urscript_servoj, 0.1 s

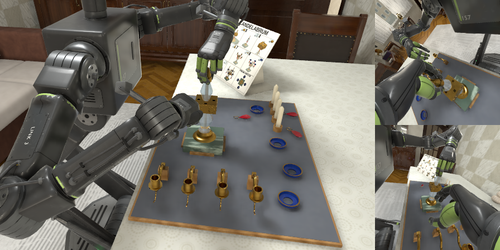R joints -3 65 17 131 123 -71 -18, 279 -195 214, -21 48 -85, 47 81 34, 53, tips 15 13 124, 24 80 126, 6 81 125, -10 40 66, -21 39 60. L joints 99 31 -80 106 125 -73 -40, 344 3 254, 0 0 -100, 44 90 0, 17, tips 16 -29 124, 24 -62 126, 6 -60 126, -10 -43 56, -22 -42 51. Torso joints 354. Base. Camera 397 -819 616, -11 83 -54, 99 14 1
servoj([-0.0501, 1.1410, 0.3017, 2.2909, 2.1478, -1.2443, -0.3107]) # right
rq_move(116) # right
set_thumb([0.015, 0.013, 0.124]) # right
set_index([0.024, 0.080, 0.126]) # right
set_middle([0.006, 0.081, 0.125]) # right
set_ring([-0.010, 0.040, 0.066]) # right
set_little([-0.021, 0.039, 0.060]) # right
servoj([1.7206, 0.5436, -1.3926, 1.8553, 2.1752, -1.2719, -0.7057]) # left
rq_move(210) # left
set_thumb([0.016, -0.029, 0.124]) # left
set_index([0.024, -0.062, 0.126]) # left
set_middle([0.006, -0.060, 0.126]) # left
set_ring([-0.010, -0.043, 0.056]) # left
set_little([-0.022, -0.042, 0.051]) # left
set_torso([0.354])
set_base([0.000, 0.000, 0.0000])

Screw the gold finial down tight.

servoj([-0.0599, 1.1336, 0.2975, 2.2910, 2.1374, -1.2428, -0.3196]) # right
rq_move(115) # right
set_thumb([0.015, 0.012, 0.124]) # right
set_middle([0.006, 0.080, 0.125]) # right
set_ring([-0.010, 0.040, 0.065]) # right
servoj([1.6705, 0.4376, -1.3601, 1.7133, 2.2623, -1.4790, -1.0348]) # left
rq_move(249) # left
set_thumb([0.015, -0.046, 0.119]) # left
set_index([0.022, -0.051, 0.122]) # left
set_middle([0.006, -0.052, 0.122]) # left
set_little([-0.021, -0.042, 0.051]) # left
set_torso([0.358])
